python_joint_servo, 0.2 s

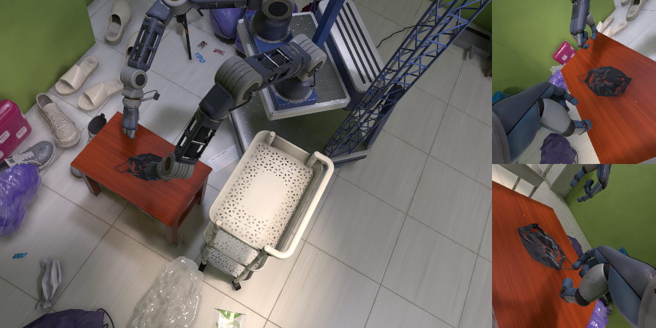R joints 20 95 63 73 -54 20 -42, 782 114 433, 6 15 -99, 36 92 16, 12, tips 14 22 91, 14 57 91, 5 36 62, -8 33 55. L joints 27 59 -2 86 55 35 -112, 729 336 504, -12 8 -99, -79 60 14, 21, tips 13 -16 104, 13 -63 105, 5 -36 62, -8 -34 56. Torso joints 256. Camera 794 877 1842, -25 -35 -90, -95 28 16
right.servo_j([0.346, 1.657, 1.096, 1.279, -0.935, 0.352, -0.733])
right.gripper.move(0.012)
right.move_thumb(0.014, 0.022, 0.091)
right.move_index(0.014, 0.057, 0.091)
right.move_middle(0.005, 0.036, 0.062)
right.move_ring(-0.008, 0.033, 0.055)
left.servo_j([0.472, 1.032, -0.044, 1.507, 0.967, 0.613, -1.952])
left.gripper.move(0.021)
left.move_thumb(0.013, -0.016, 0.104)
left.move_index(0.013, -0.063, 0.105)
left.move_middle(0.005, -0.036, 0.062)
left.move_ring(-0.008, -0.034, 0.056)
torso.move(0.256)

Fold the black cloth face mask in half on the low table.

right.servo_j([0.444, 1.807, 1.234, 1.246, -0.924, 0.449, -0.978])
right.move_thumb(0.015, 0.021, 0.090)
right.move_index(0.015, 0.057, 0.091)
right.move_middle(0.005, 0.037, 0.062)
right.move_ring(-0.008, 0.033, 0.056)
left.servo_j([0.494, 1.058, 0.024, 1.528, 0.943, 0.622, -2.092])
left.gripper.move(0.018)
left.move_thumb(0.013, -0.018, 0.104)
left.move_index(0.013, -0.057, 0.105)
left.move_middle(0.005, -0.037, 0.062)
left.move_ring(-0.008, -0.034, 0.055)
